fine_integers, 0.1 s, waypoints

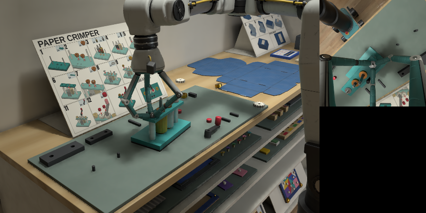R 433 109 72, -10 2 -99, 92 37 -9, 15, tips 0 -12 167, 12 8 168, -13 8 167. Base. Camera -152 692 485, 63 -66 -40, -73 -69 -1
43258,10920,7217,-17087,-25246,664,1471,0,-1168,16742,1187,772,16803,-1316,805,16714,0,0,0

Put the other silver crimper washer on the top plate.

43218,11010,7233,-17134,-25282,541,3053,0,-2347,16734,2013,1221,16774,-2312,1349,16755,2,-40,0
